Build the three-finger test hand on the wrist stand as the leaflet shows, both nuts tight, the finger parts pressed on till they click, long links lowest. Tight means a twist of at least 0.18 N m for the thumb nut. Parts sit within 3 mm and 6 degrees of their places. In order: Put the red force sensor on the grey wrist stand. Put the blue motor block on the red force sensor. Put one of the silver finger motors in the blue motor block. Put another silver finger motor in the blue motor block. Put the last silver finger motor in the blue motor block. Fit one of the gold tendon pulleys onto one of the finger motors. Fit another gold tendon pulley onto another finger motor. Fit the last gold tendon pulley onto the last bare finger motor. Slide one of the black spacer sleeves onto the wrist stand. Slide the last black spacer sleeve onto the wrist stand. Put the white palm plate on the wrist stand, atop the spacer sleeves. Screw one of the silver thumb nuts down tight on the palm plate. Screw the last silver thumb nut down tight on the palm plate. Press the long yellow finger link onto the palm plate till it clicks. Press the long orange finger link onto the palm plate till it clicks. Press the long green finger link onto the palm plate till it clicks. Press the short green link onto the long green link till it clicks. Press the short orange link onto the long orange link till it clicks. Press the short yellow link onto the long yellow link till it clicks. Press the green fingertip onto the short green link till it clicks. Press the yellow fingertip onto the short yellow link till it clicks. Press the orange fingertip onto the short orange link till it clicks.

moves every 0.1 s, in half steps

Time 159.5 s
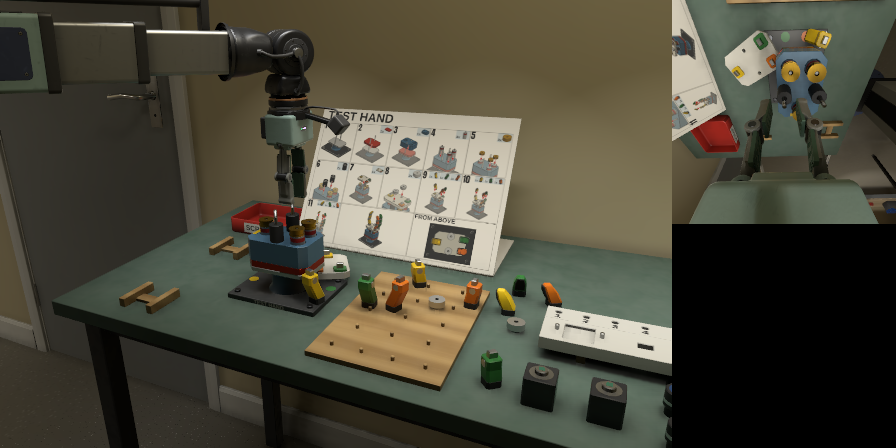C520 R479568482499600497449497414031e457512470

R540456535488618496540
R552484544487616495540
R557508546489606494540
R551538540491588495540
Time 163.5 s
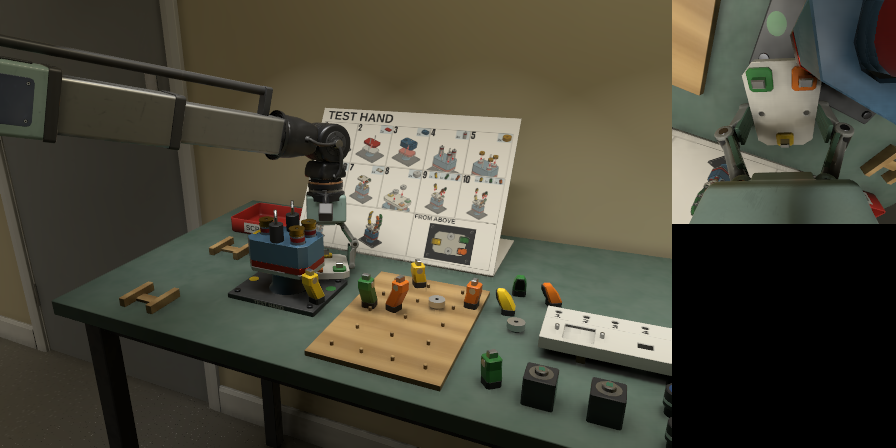C520 R492609494499599488400498495078e472547488

R518474518
R521456515501498502500
R519422510503488501500
R520392507505474502500
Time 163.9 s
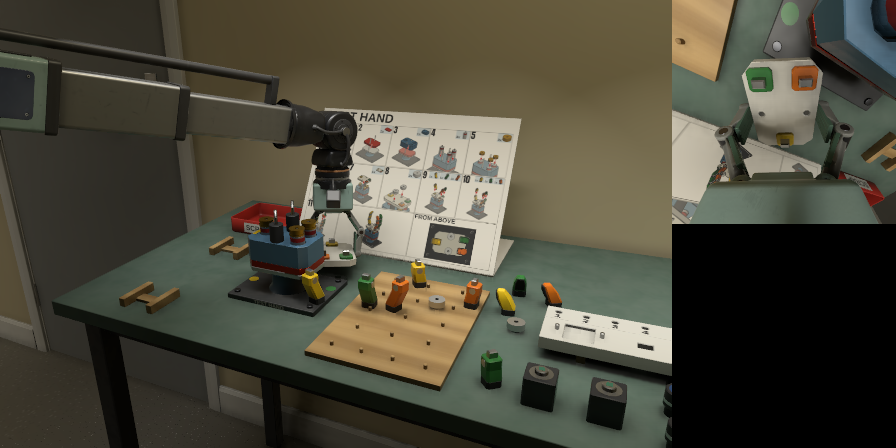C520 R495602497498599488400497493078e475541490

R520372507506458504500
R520368507506448504500
R508384499508442503500
R490404487508442503500
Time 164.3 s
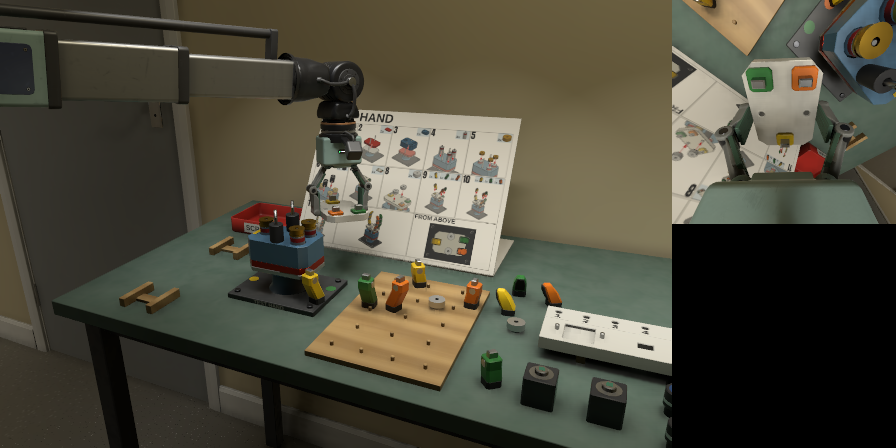C520 R498581498499600492406496466078e477522489

R469426467508442503500
R452442450508440503500
R432458433508438503500
R418470421509436501500
